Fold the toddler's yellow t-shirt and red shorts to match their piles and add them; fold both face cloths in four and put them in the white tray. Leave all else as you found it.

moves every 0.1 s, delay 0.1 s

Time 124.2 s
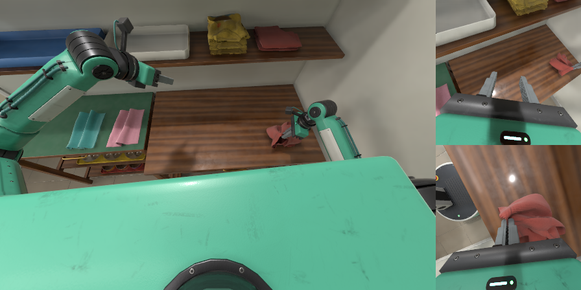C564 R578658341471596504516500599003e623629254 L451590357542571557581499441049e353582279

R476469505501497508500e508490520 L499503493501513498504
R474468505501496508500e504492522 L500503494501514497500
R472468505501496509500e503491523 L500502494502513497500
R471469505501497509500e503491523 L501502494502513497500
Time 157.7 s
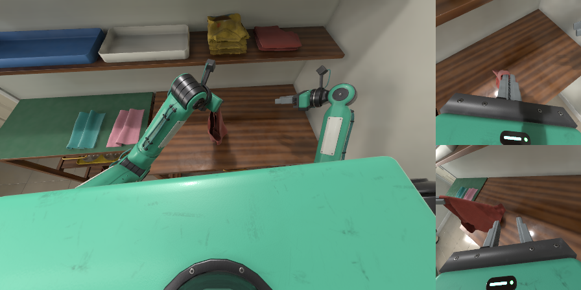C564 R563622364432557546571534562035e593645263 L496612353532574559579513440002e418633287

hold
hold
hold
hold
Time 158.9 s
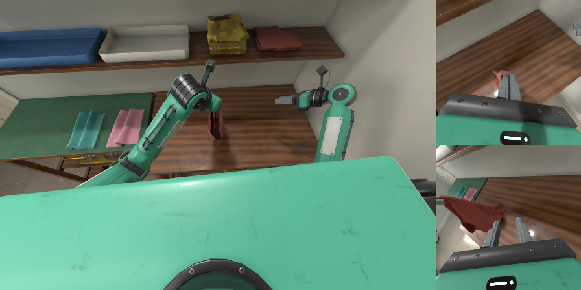C564 R563622364432557546571535562035e593645263 L496612353533574558578513439002e416632288

R491502496495500503500 L495495498502515508500
R491502496495500503500 L495496498502516508500
R491502495495499503500 L495496498502516507500
R492502495495499502500 L496496497501515507500
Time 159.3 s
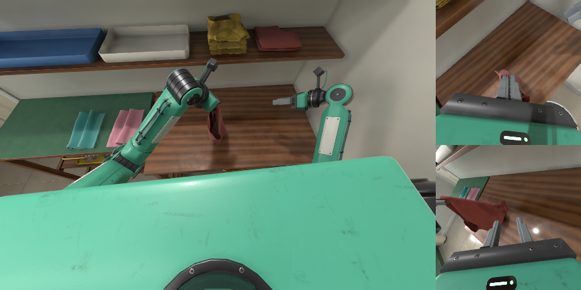C564 R560624362429557541568543559035e592646264 L494611353537577552558524422002e410627291

R492502495495500502500 L495496497502515507500
R492502495495500503500 L495496497502515507500
R492502495495500503500 L495496497502515507500
R493502496496500502500 L495496498501516507500
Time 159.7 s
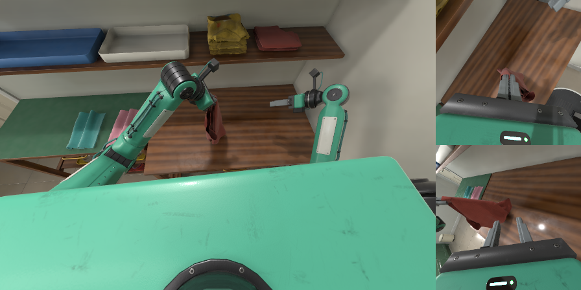C564 R557625361427558537567549556035e590646264 L493610352539580546540531414002e405622295

R493502496496500502500 L496496498501516507500
R493502495495500503500 L495496498502515507500
R492502495495500503500 L495496497502515507500
R492502495495500503500 L495497497502515508500
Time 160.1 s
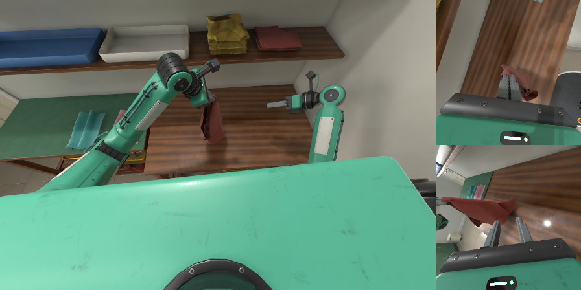C564 R554627359425557532565556552035e589647264 L491608352540583538513536408002e401617298

R492503496495500502500 L495496498502515508500
R492503496495500502500 L495496498502515507500
R493502496495500503500 L496496498502515507500
R493501496495500503500e503499501 L496496498502515507500
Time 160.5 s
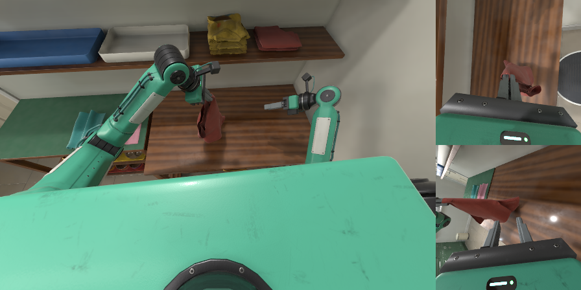C564 R551628358423557528563562548035e587647264 L489607351539586532491539408002e398611301

R493501496496499502500e508497500 L496496498501516507500
R493502496496499502500e508497499 L496496497501516507500
R493502495495500503500e503499499 L496496497502515508500
R493502494495500503500 L495496498502515508500
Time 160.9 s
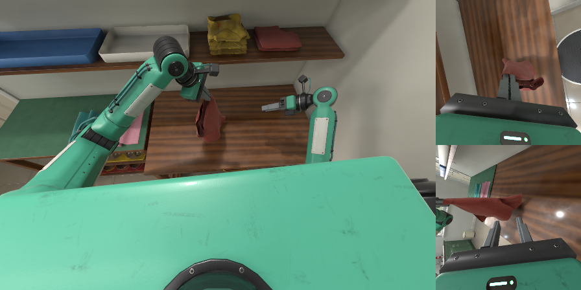C564 R548629357420556524560567544035e590646263 L488606351536590526466538414002e396606305

R493503495495500503500 L495495498502515507500
R493503495495500503500 L495495498502515507500
R493502495495500503500 L496496498502515507500
R493502495495500502500 L496496498502515507500e495482508
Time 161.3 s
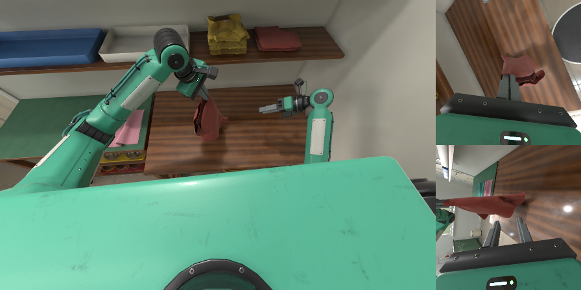C564 R545631355418553520557573537035e588647262 L486605351530593520442535427002e396600308

R493502496495500502500 L496496497502515507500e492473510
R492502495495500503500 L495495497502515508500e493476509
R492502495496500503500 L495495498501516508500e498482508
R493503495496500502500 L496496498501516507500e497480507
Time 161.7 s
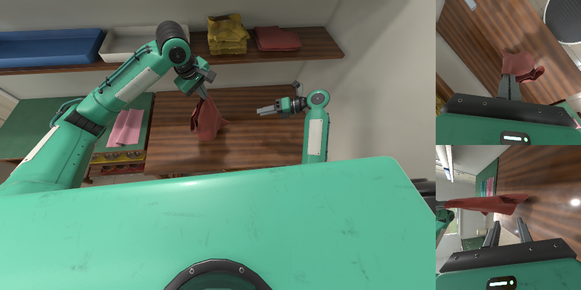C564 R542632353416552516554578533035e586648262 L484604350525595517425530441002e393591311

R493502496495500502500e500500501 L497496498502515507500e494475507
R492502496495500503500e504499501 L496496497502515507500e496479506
R493502496495500503500e506499500 L495496497502515507500e499484505
R493503496495500503500e506498500 L495496498502515507500e498480505
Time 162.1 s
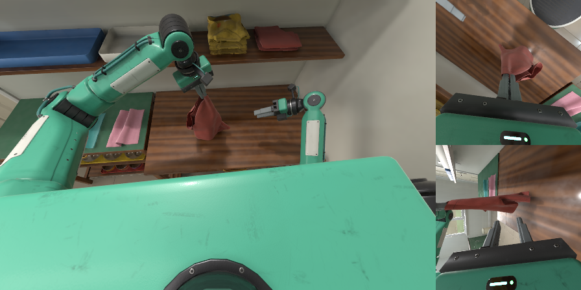C564 R539633352414550513551582527035e587648261 L483602350518597514411522460002e391582314

R493503496495500503500 L495496498502515507500e498475506
R493502496496500502500 L496496498501514507500e498479505
R495500497 L497497498501509504500
hold
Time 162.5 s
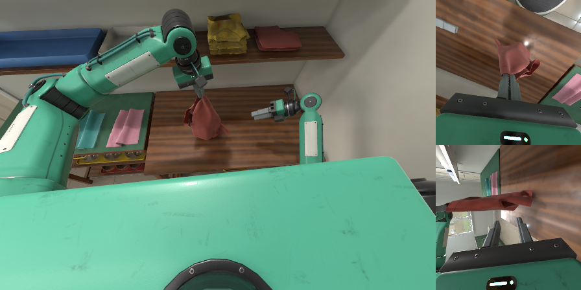C564 R537635351412547509548585521035e587648261 L481601349511599513403513479002e391574316

hold
hold
hold
hold
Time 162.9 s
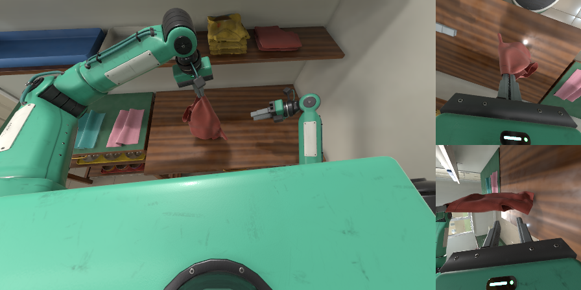C564 R537635351412547509548585521035e587648261 L481601349511598513403513481002e391574316

R501500499
hold
hold
hold
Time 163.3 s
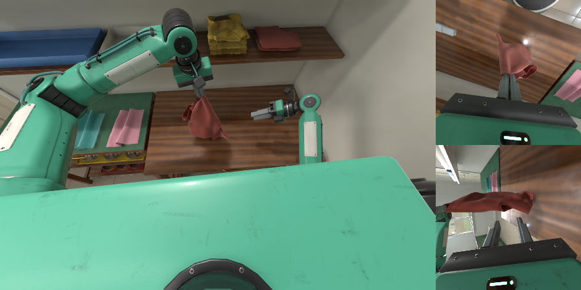C564 R537635351412547509548585521035e587648261 L481601349511598513403513480002e391574316

hold
hold
hold
hold
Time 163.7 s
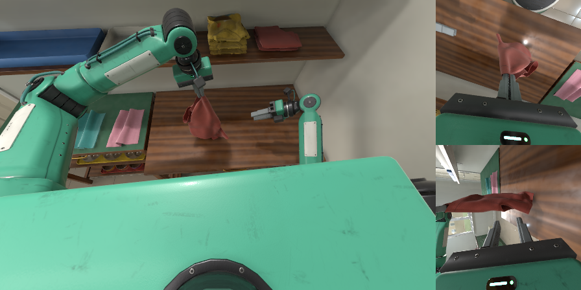C564 R537635351412547509548585521035e587648261 L481601349511598513403513480002e391574316

hold
hold
hold
hold
hold
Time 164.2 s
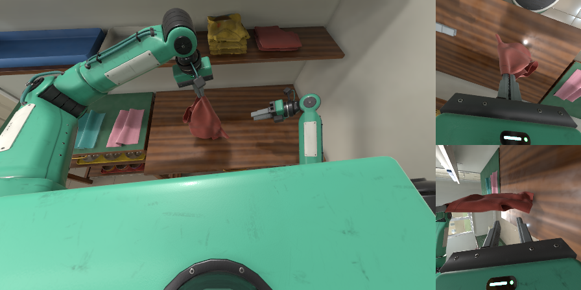C564 R537635351412547509548585521035e587648261 L481601349511598513403513480002e391574316

hold
hold
hold
hold
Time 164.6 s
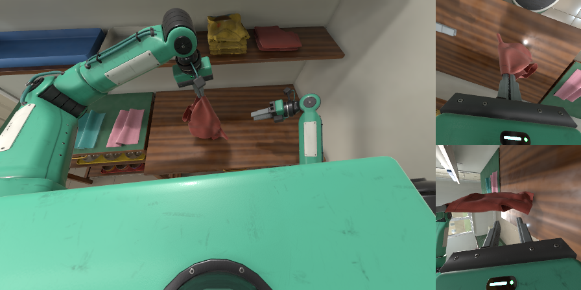C564 R537635351412547509548585521035e587648261 L481601349511598513403513480002e391574316

hold
hold
hold
hold
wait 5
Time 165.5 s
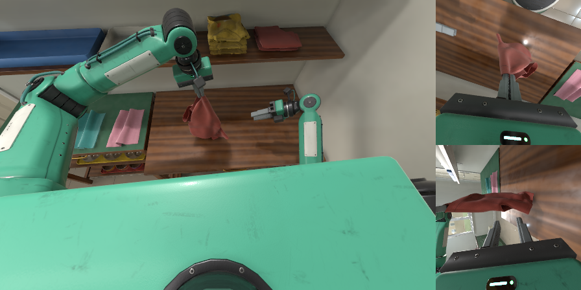C564 R537635351412547509548585521035e587648261 L481601349511598513403513480002e391574316

hold
hold
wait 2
R498499498504497500505 L499498498499493499500
R498498498508494500503 L499497498498485498500
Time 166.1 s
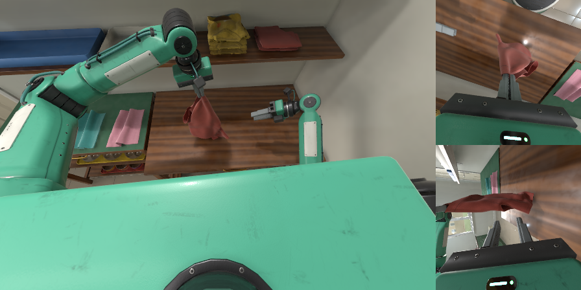C564 R537635351412547509548585522035e587648261 L481601349511598513403514479002e391574316

R497498499509494500500 L499497498498482498500
R497498499509494499500 L499497498498482497500
R497498499510494499500 L499497498498481497500e496492500
R497498499510494499503 L498498498498481497500e494487500
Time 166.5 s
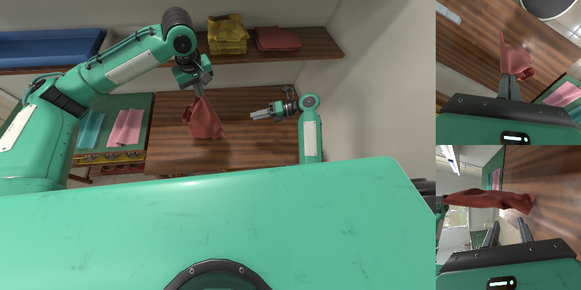C564 R536635350412547507546580538038e588647262 L481600349511598513412516455002e390574316

R496498499510494500500 L498497499499481497500
R496498499510493499500 L499497498498481497500
R497498498510493499500 L499497498498481497500
R497498498510494499504 L499498499498481497500
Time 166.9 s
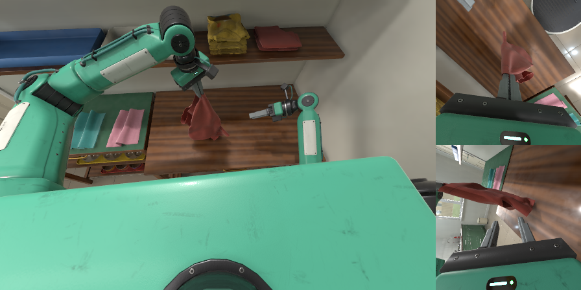C564 R534634350412547505542572555041e589647263 L481600349512598514432518429002e389573315

R497499498510494500500 L499498499498481497500
R497499498509494500500 L499498498498482497500
R497499499509494499500 L498498498498482497500
R496498499510494499503 L498498498498481497500
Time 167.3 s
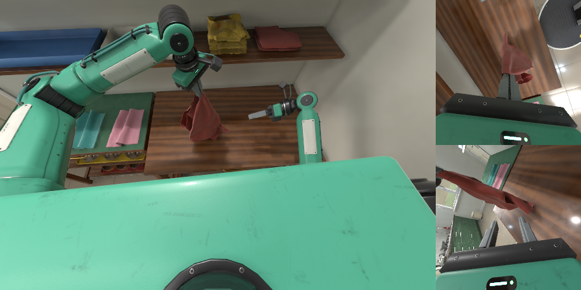C564 R533634350412547504537563568045e590646263 L480599349512598514454518413002e389575315

R496498499510494499500 L499498498498481497500
R497498498510494499500 L499498498498481497500
R498498498510494499500 L499498498498481497500
R497498498510493500503 L499498498498481497500e498495500
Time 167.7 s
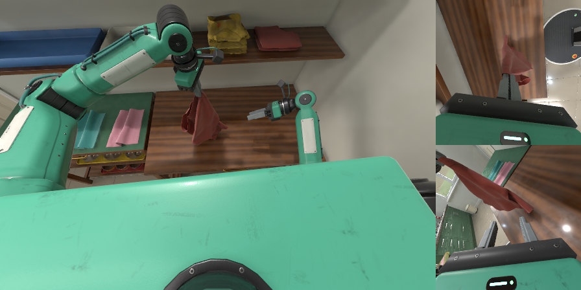C564 R532634350412547503531553579048e590646264 L480599348513598514478517404002e389576315

R496498499509493500500 L499498498498482497500
R497499499509494499500 L498498498498482497500
R497499499510494499500e498500504 L498499498498481497500
R497498498510494499503 L499499498498481497500
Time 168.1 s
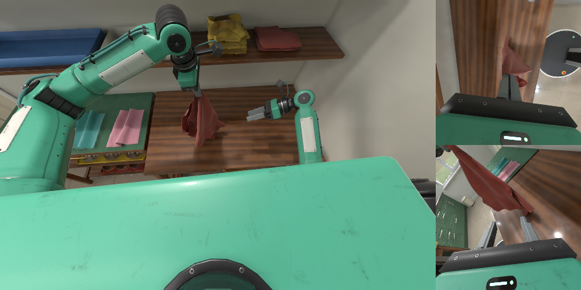C564 R531634350412547501524541588051e591646265 L480599348513598515506514401002e389576314

R497498498510494499500 L499499498498482497500
R497498498510494499500 L499499498498481497500e498495500
R497498498509494500500 L499499498498481497500
R496498498509494500503 L498498498498481497500
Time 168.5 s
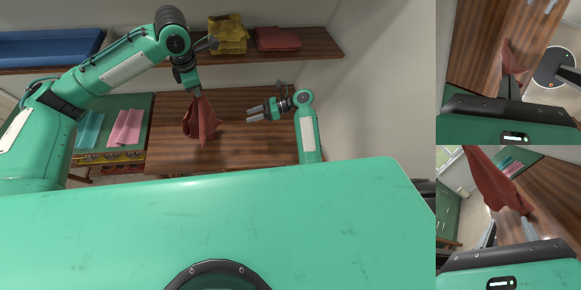C564 R530633350412548500516528595054e591645266 L479599348513598516533510406002e388575314

R496499499510494499500 L498498498498482497500
R497498499510494499500 L498498498498482497500
R497498498510494499500 L499499498498481496500
R497498498510493499503 L499499498498481496500e497497499
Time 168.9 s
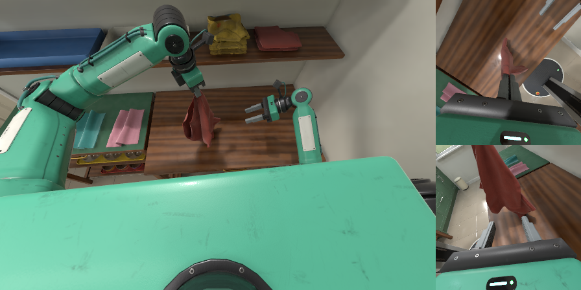C564 R528633349413549499506512599057e592645267 L479599347514598516561505421002e388577314

R497498499510493499500 L499499499498482497500
R497498499509494500500 L499499499497482497500
R498499499505497500500 L499500498497481496500
R499499499502499500500 L498499498498481496500
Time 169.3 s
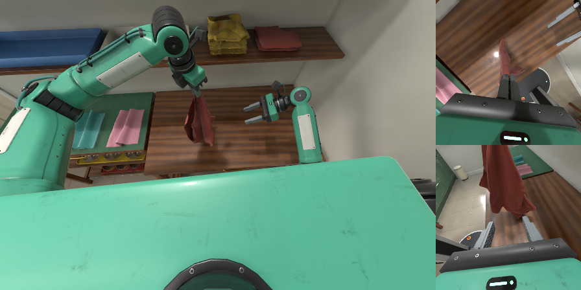C564 R527632349413550498498501600060e592644268 L479599347514598516578499437002e387577313

L498499499498482497500
L499499499498482497500e500500500
L499499498498481496500e496496499
L499498498498481496500e495488500
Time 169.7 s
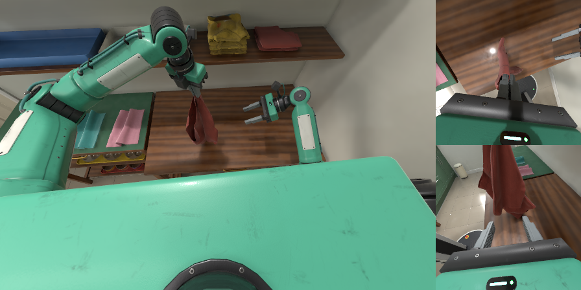C564 R527632349413550498498500600060e592644268 L478599347514598517592493461002e387577313

L499498498497482496500
L499498498497482496500
L499499498497481496500
L499499498498481497500
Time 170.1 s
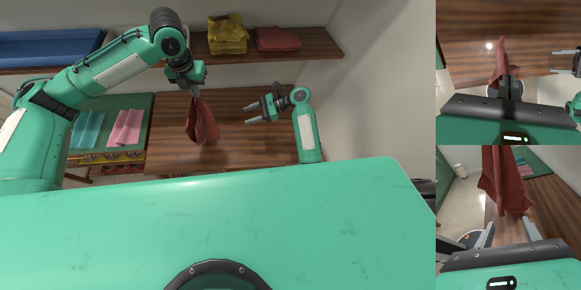C564 R527632349413550498498500600060e592644268 L478598347515597517599486491002e386576313

L499500498498482497500
L499499498498482497500e499503499
L499499498498482496500
L498499498498481496500
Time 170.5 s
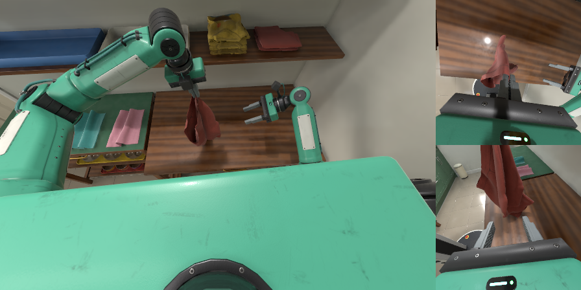C564 R527632349413550498498500600060e592644268 L478599347515597518597482515002e386578312

L498499498497481496500
L499498498497481497500
L499499498497481497500e498497500
L499499498498482497500e494488500
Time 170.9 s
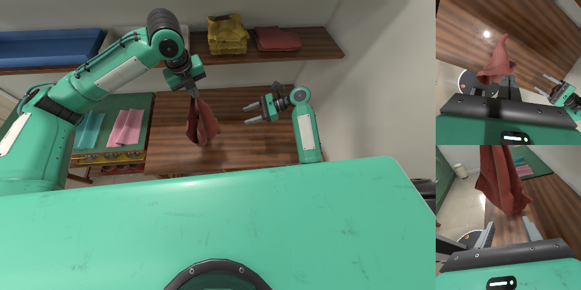C564 R527632349413550498498500600060e592644268 L477599346515597518588478542002e386579312

L499498498498482496500
L499498498498483496500e499497500
L499500498498489498500
hold
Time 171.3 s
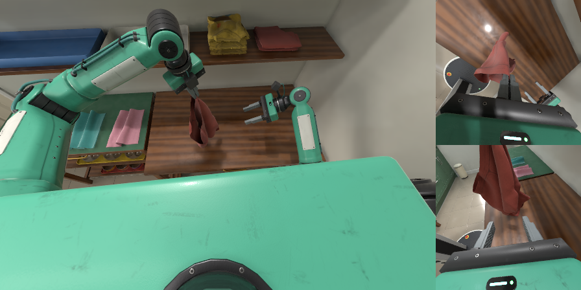C564 R527632349413550498498500600060e592644268 L477598346515597519573476564002e384576312

hold
hold
hold
hold
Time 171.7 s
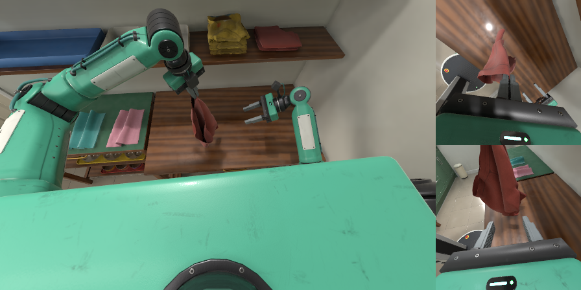C564 R527632349413550498498500600060e592644268 L477599346515597519573476564002e384576312

L500498498
hold
hold
L500499499
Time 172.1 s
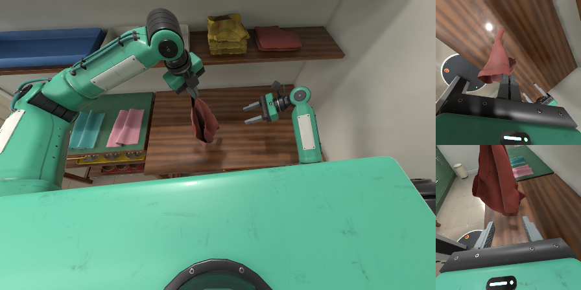C564 R527632349413550498498500600060e592644268 L477598346515597519573476564002e385576312

hold
hold
hold
hold
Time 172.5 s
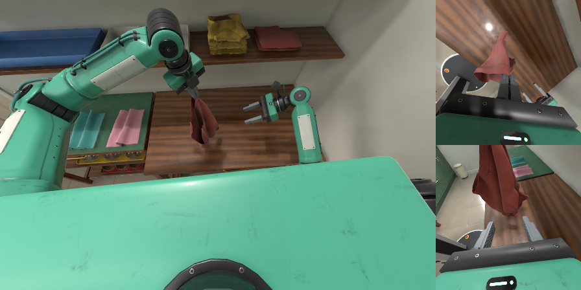C564 R527632349413550498498500600060e592644268 L477598346515597519573476564002e385576312

hold
hold
hold
hold
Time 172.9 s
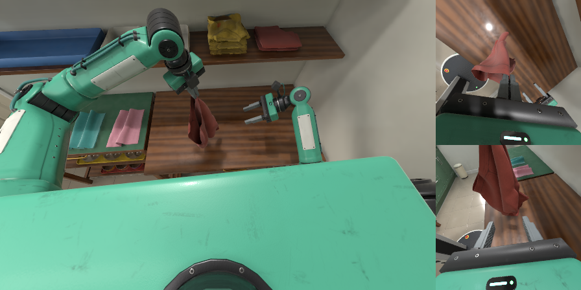C564 R527632349413550498498500600060e592644268 L477598346515597519573476564002e385576312

hold
hold
hold
hold
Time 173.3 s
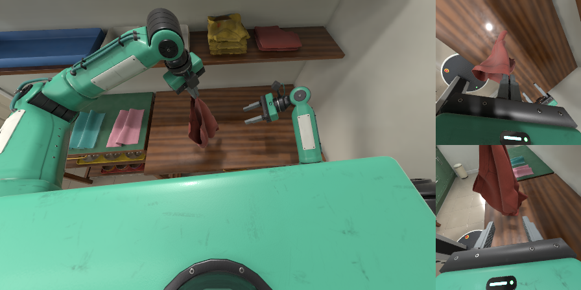C564 R527632349413550498498500600060e592644268 L477598346515597519573476564002e385576312

hold
hold
hold
hold
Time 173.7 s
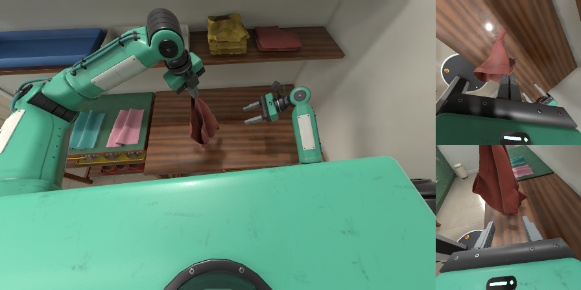C564 R527632349413550498498500600060e592644268 L477598346515597519573476564002e385576312

hold
hold
hold
hold
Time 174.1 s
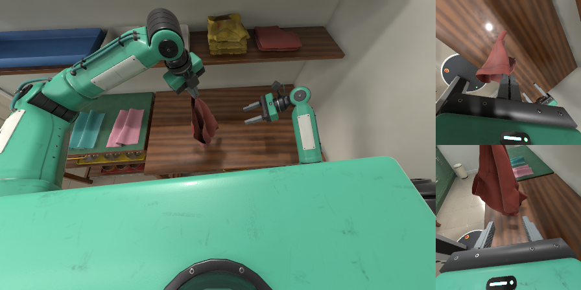C564 R527632349413550498498500600060e592644268 L477598346515597519573476564002e385576312

hold
hold
hold
hold
